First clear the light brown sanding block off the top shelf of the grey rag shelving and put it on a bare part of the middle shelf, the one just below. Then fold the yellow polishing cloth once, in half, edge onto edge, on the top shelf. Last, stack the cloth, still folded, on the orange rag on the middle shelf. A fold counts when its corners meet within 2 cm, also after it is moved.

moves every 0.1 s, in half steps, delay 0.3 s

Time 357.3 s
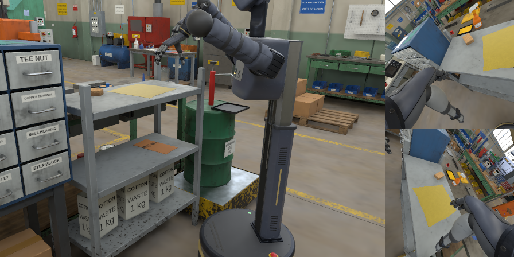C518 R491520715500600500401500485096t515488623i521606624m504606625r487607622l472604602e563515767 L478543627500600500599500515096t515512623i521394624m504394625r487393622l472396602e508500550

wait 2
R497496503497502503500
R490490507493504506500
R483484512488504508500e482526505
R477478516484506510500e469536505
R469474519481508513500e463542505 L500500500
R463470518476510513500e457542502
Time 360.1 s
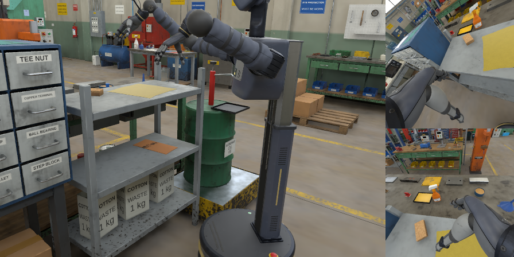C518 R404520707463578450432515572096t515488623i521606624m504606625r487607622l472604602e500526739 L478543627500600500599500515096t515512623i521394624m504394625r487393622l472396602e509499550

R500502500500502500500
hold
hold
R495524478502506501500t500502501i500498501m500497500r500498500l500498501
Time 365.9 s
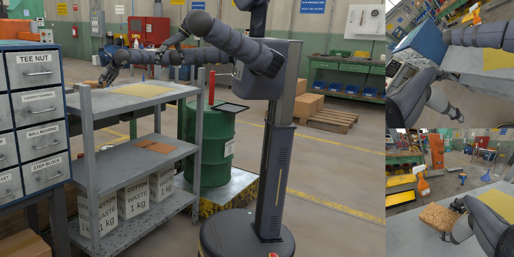C518 R384577664444582494484495599057t515510624i521583625m504581625r488579622l473578609e481544689 L478543627500600500599500515096t515512623i521394624m504394625r487393622l472396602e509500550

Re505534489
Re505536485
Re507532485
Re508532484
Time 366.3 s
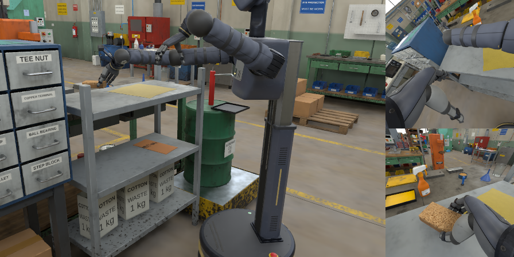C518 R384577664444582494484495599057t515510624i520584625m504581625r488579622l473578609e481546688 L478543627500600500599500515096t515512623i521394624m504394625r487393622l472396602e509500550

Re507528481
Re507528479
Re508526477
Re509524476
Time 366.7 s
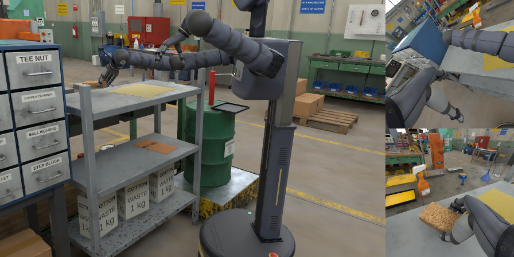C518 R384577664444583494483496599057t515510624i520584625m504581625r488579622l473578609e482553685 L478543627500600500599500515096t515512623i521394624m504394625r487393622l472396602e509500550

hold
Re504508491
hold
hold
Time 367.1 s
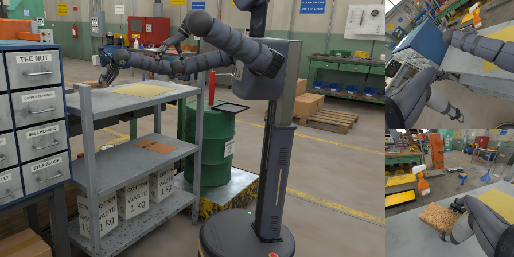C518 R384577664444583494483496599057t515510624i520584625m504581625r488579622l473578609e484559680 L478543627500600500599500515096t515512623i521394624m504394625r487393622l472396602e509499550

hold
R524490476500490500500 L503490470500498500500t500495501i500505501m500506500r500506500l500504502
R549480450500480500500 L503480440t500489501i500512501m500512500r500512500l500509505
R566476433500474500500 L505472421500496500500t500488501i500514501m500512500r500512500l500507504
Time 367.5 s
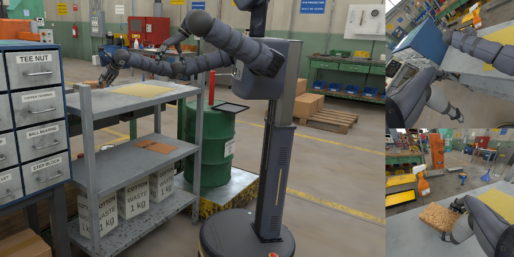C518 R384577664444583494484495599057t515510624i520584625m504581625r488579622l473578609e484560679 L478543627500600500599500515096t515512623i521394624m504394625r487393622l472396602e509499550

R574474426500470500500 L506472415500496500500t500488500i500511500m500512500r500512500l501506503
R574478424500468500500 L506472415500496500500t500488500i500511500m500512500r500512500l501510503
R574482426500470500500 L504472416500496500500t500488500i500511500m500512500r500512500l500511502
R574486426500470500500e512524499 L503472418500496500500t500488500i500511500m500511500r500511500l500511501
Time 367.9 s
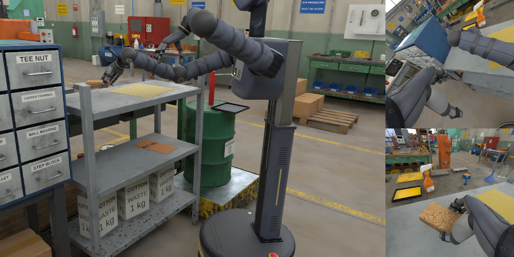C518 R393574655445582487471496596057t515510624i520584625m504581625r488579622l473578609e487567681 L478540616500600500599500516081t515502624i521407626m504405625r488404622l472403606e513500540

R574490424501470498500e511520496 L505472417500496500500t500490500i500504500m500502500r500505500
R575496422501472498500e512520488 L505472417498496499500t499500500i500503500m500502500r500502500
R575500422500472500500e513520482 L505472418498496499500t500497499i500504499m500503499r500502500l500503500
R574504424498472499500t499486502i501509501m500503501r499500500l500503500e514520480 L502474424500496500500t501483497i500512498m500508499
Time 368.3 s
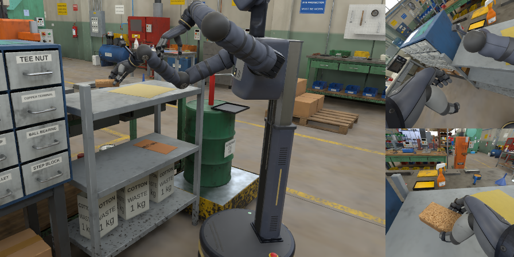C518 R409570638448582475451495587057t515510624i520584625m504581625r488579622l473578609e490574682 L479534598500600501598500519052t515487625i521421626m504420625r488419622l473416609e522502525

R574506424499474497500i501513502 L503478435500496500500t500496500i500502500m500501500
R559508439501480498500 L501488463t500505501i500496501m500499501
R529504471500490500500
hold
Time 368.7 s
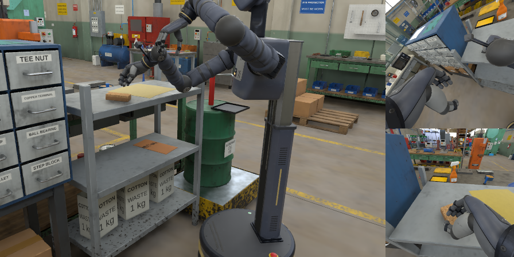C518 R426569621455582465433495574023t516533621i520568624m504574624r488578621l473579609e493578679 L480528580500600501598500522037t515478624i521428625m504424625r488423622l473421609e533505514

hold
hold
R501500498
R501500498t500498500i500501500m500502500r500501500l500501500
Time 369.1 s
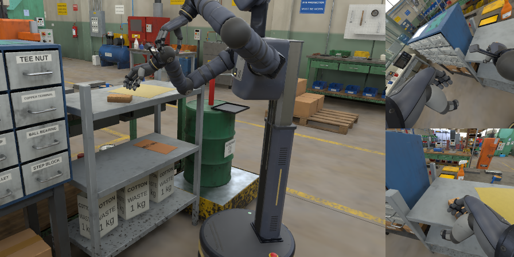C518 R434570613459582461427495568047t515516624i521578626m504578625r487579621l473581609e494580675 L480526575500600500597500523044t515482625i521424626m504423626r488423622l473421609e535506511

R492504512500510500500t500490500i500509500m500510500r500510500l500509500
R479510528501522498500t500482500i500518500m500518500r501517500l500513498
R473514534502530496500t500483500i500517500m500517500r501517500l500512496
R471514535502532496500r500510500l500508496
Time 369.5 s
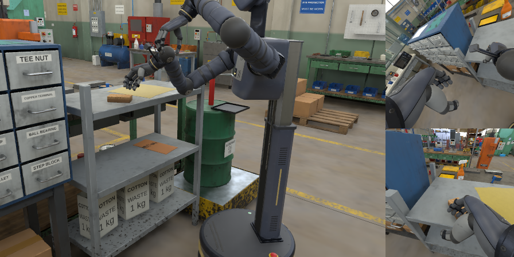C518 R433570613459582461427495568048t515515624i521578626m504578625r487579621l473581609e494580675 L480526575500600500597500523044t515483625i521424626m504423626r488423622l473421609e535506511

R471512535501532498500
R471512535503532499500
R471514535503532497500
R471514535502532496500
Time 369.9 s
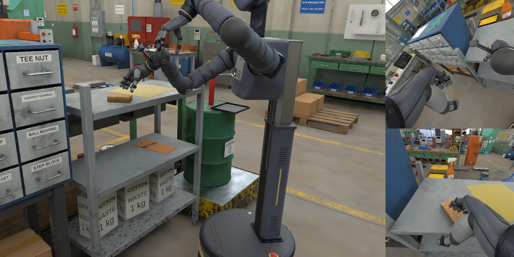C518 R428573620454584471442496581086t515496624i521598626m504597625r488598622l473594608e494579674 L480526575500600500597500523044t515483625i521424626m504423626r488423622l473421609e535506511

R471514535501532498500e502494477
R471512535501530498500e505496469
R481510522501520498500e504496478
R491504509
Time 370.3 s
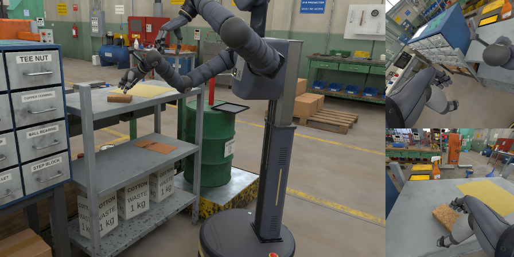C518 R421576628450585484463496593088t515495624i521598626m504598625r487599622l473595607e493577671 L480526575500600500597500523044t515483625i521424626m504423626r488423622l473421609e535506511

R498500504502502501500
hold
hold
R498514499501502498500
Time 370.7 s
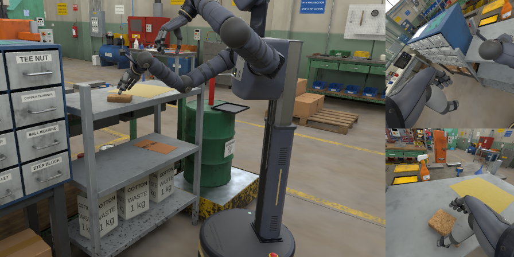C518 R417579633449586492478496597088t515495624i521598626m504598625r487599622l473595607e494576666 L480526575500600500597500523044t515483625i521424626m504423626r488423622l473421609e535506511

R492532498501506498500e496494505
R488542501500508496500e491490509
R488542503500508496500e490488507
R493530501500506496500e495492502
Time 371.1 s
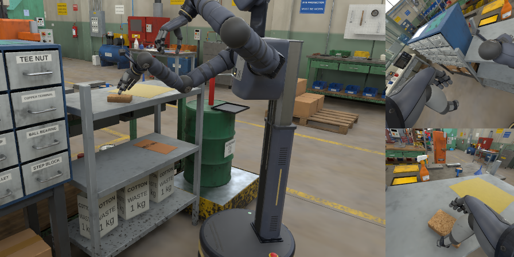C518 R417579634449586493479495598088t515495624i521598626m504598625r487599622l473595607e494576666 L480526575500600500597500523044t515483625i521424626m504423626r488423622l473421609e535506511

R497510501
R500500500500500500500
hold
Rt500502500i500499500m500498500r500499500l499498501
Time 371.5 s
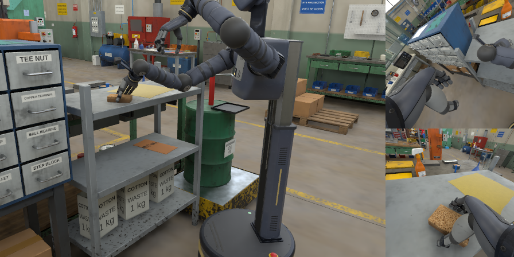C518 R414588634451587496484495599088t515495624i521598626m504598625r487599622l473595607e492574667 L480526575500600500597500523044t515483625i521424626m504423626r488423622l473421609e535506511

Rt500511500i500491500m500490500r500491500l499489502
Rt500512500i500489500m500488500r500489500l500488502
Rt500511500i500490500m500488500r500489500l500488500
Rt500511500i500490500m500488500r500488500l500495500
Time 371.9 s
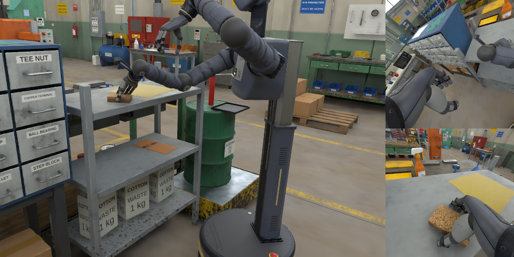C518 R414588634451587497484495599087t515496624i521598626m504598625r487599622l473594607e492574667 L480526575500600500597500523044t515483625i521424626m504423626r488423622l473421609e535506511

Rt500511500i500490500m500488500r500488500l500496500
Rt500508500i500497500m500499500r500496500l500503500
Rt501525497i500491499m500497499r500502500
Rt503540491i499483498m501493498r500504500
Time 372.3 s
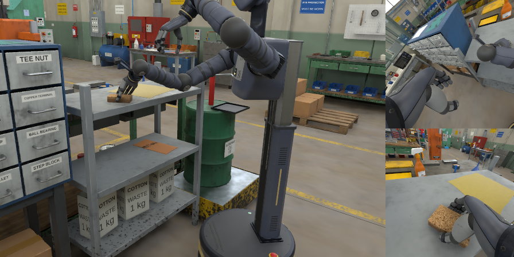C518 R414588634451587497484495599060t515509624i521585626m504583625r488585622l473579609e492574667 L480526575500600500597500523044t515483625i521424626m504423626r488423622l473421609e535506511

Rt503539490i499479497m501489497
Rt503539489i499474496m500484497r499496500l500497500
Rr499495500
Rr500493499
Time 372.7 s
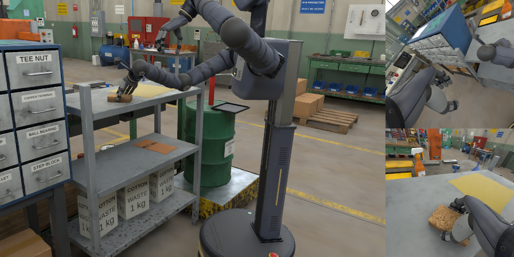C518 R414588634452587497484495599057t515513625i521586626m504584626r488582622l472582609e492574667 L480526575500600500597500523044t515483625i521424626m504423626r488423622l473421609e535506511

Rr500496499
R505488498499496502500
R510470493499490502500e492494516
R512460492499486502500e493494515
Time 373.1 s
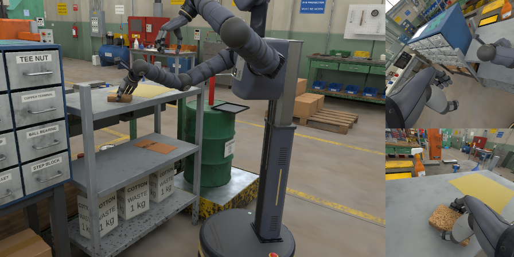C518 R414588634452587497484495599056t515513625i520585625m503583625r487581622l472579609e492574667 L480526575500600500597500523044t515483625i521424626m504423626r488423622l473421609e535506511

R512458492499486502500e503504499
R509472495499490502500e508510493
R505488498
hold
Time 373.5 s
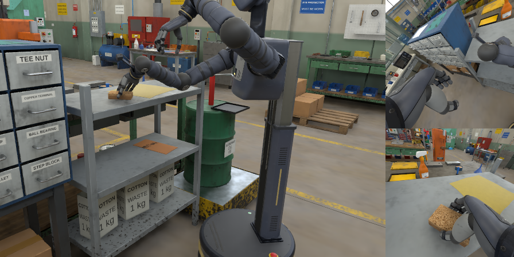C518 R416583633451587493478495597056t516513625i520585625m503583625r487581621l472579609e491573670 L480526575500600500597500523044t515483625i521424626m504423626r488423622l473421609e535506511

hold
R522498481500486500500e511518494
R545496459500472500500e522534490
R557494449501466498500e523534493
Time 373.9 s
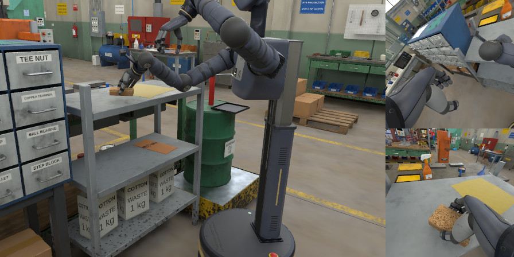C518 R417579632451586491473495596056t516513625i520585625m503583625r487581621l472579609e492574669 L480526575500600500597500523044t515483625i521424626m504423626r488423622l473421609e535506511

R559494448501464498500
R557494449500464500500
R557496449500464500500e504510511
R557496449501464498500e493498519
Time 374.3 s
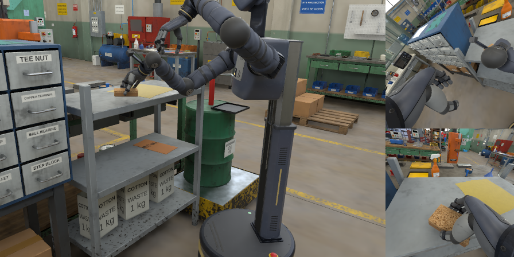C518 R425578625453587483458495590056t516513625i520585625m503583625r487581621l472579609e496580668 L480526575500600500597500523044t515483625i521424626m504423626r488423622l473421609e535506511

R557498449501464498500e488492521
R558508450501464498500e497502516
R559522452501464498500
R552550464501472498500t501539488i500475496r500497500
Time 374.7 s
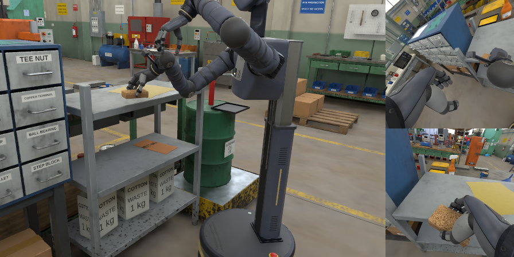C518 R438577613460587471435495575056t516513625i520585625m503583625r487581621l472579609e497582670 L480526575500600500597500523044t515483625i521424626m504423626r488423622l473421609e535506511

R540578479500480500500
R525594498498492499500e536548536
R514600513498502499500e535542538
R507604519500506500500e538540537
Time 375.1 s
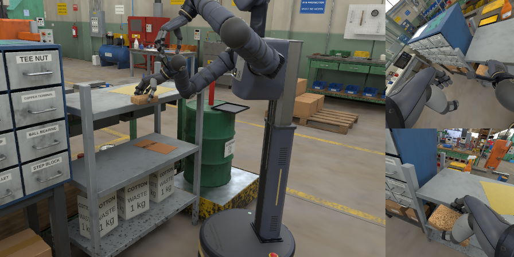C518 R451583602469588463418495557056t515513624i520585625m503583625r487581621l472579609e499586673 L480526575500600500597500523044t515483625i521424626m504423626r488423622l473421609e535506511

R506604520500506500500e538538533
R507602519500506500500e537534530
R507602519500506500500e537530526
R507604519500506500500e535526520
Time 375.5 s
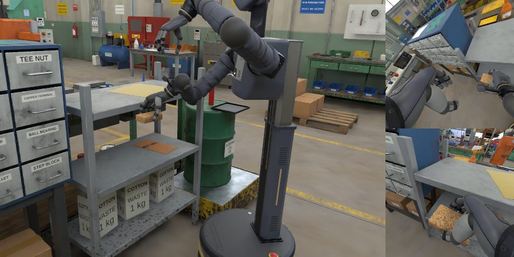C518 R454605604470587462417495555056t514513624i521585625m503583625r487581621l472579609e507596680 L480526575500600500597500523044t515483625i521424626m504423626r488423622l473421609e535506511

R504602520500508500500t504540489e534524518
R503602523500508500500e531520514
R498600528500508500500e526516514
R489594539500508500500e520512518
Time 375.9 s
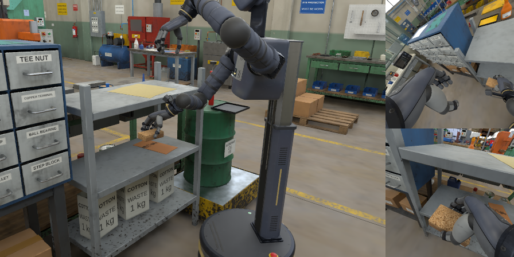C518 R456628608468587463419495559056t514513624i521585625m503583625r487581621l472579609e515603686 L480526575500600500597500523044t515483625i521424626m504423626r488423622l473421609e535506511

R478584552500508500500e515508520
R467574562500510500500e509502524
R457560570500510500500e504500524
R450548576500510500500e504500524
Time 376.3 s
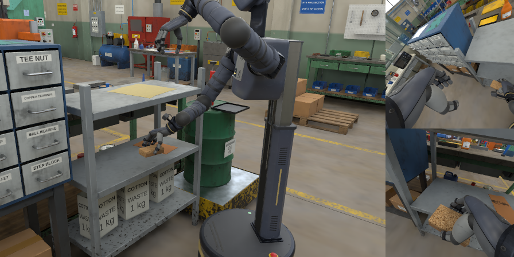C518 R455650614466587466423495564056t515512624i521585625m503583625r487581621l472579609e521606689 L480526575500600500597500523044t515483625i521424626m504423626r488423622l473421609e535506511

R445542581500510500500
R445538581500510500500
R445536581500510500500
R447536577500510500500
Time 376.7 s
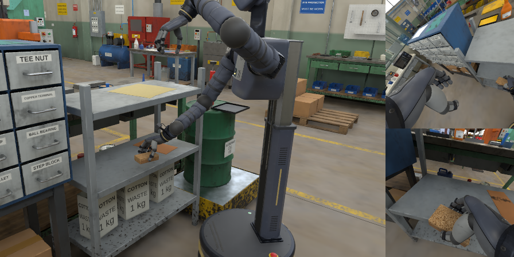C518 R446664629463587468428495569056t515512624i521585625m503583625r487581621l472579609e523607694 L480526575500600500597500523044t515483625i521424626m504423626r488423622l473421609e535506511

R450536571500508500500e480488506
R465538552500506500500e482490496
R480536530502504501500
R493534510
